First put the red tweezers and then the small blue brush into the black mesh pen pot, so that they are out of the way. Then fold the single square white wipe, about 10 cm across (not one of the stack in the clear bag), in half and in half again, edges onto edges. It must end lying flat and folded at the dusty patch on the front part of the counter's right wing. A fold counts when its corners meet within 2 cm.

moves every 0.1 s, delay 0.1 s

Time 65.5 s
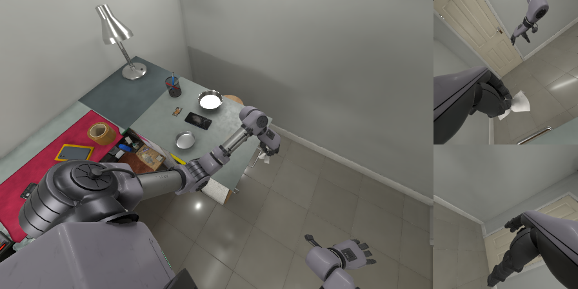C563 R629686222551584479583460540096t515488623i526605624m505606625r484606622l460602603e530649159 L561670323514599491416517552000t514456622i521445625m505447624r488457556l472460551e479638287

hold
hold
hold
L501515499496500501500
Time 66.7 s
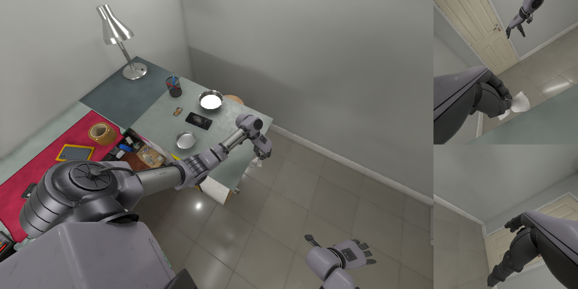C563 R629686222551584479583460540096t515488623i526605624m505606625r484606622l460602603e530649159 L556688325507598484415514551000t514456622i521445625m505447624r488457556l472460551e478637291

L488495506509501506500
L487496507507501503500
L487498508505500501500
L486500508503500499500
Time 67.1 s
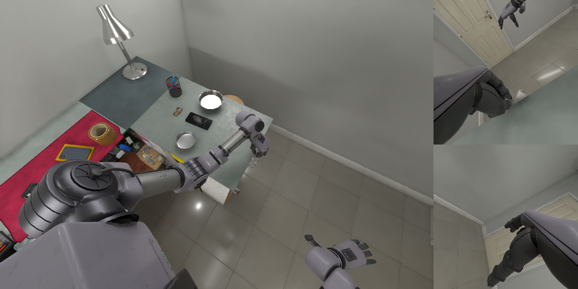C563 R629686222551584479583460540096t515488623i526605624m505606625r484606622l460602603e530649159 L551686329499600496415501553000t514456622i521445625m505447624r488457556l472460551e477639288

L485500508503500499500
L480500512502500500500
L474501515502500502500
L470501519502500503500
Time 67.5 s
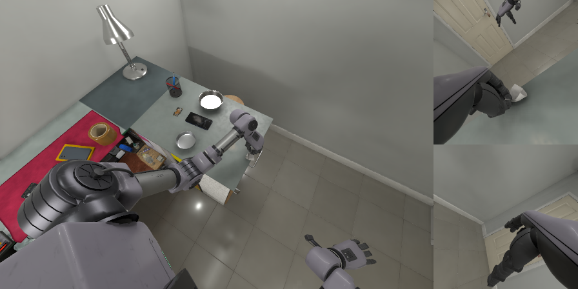C563 R629686222551584479583460540096t515488623i526605624m505606625r484606622l460602603e530649159 L544686333499600500415499553000t514456622i521445625m505446624r488457556l472460551e471641289

L468501520501500503500
L468501520501500503500
L468501520502500503500
L471501518
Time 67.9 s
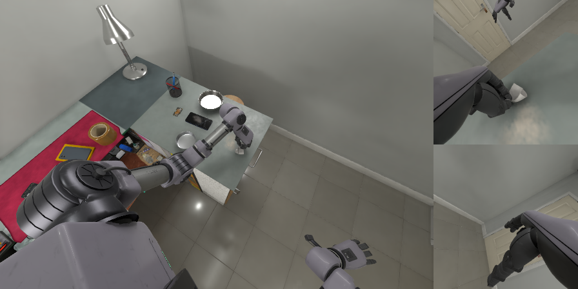C563 R629686222551584479583460540096t515488623i526605624m505606625r484606622l460602603e530649159 L531686341495600503415495553000t514456622i521445625m505446624r488457556l472460551e462642295

L476501514501500502500
L486501508
hold
hold
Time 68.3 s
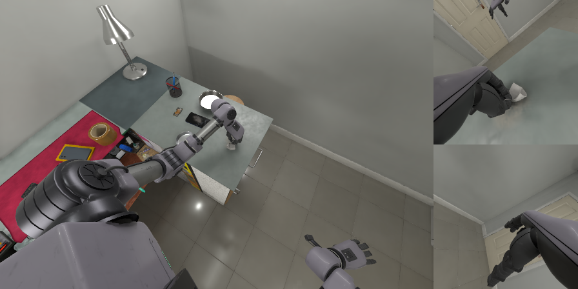C563 R629686222551584479583460540096t515488623i526605624m505606625r484606622l460602603e530649159 L521686347493600505415491553000t514456622i521445625m505446624r488457556l472460551e454641299

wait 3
Lt503487495
Lt502494498i500505498m500502499r500501503l500501502
Lt501506501i500496500m500494501r500503506l501503505
Lt501513502i501491500m500490501r500502506l500502505
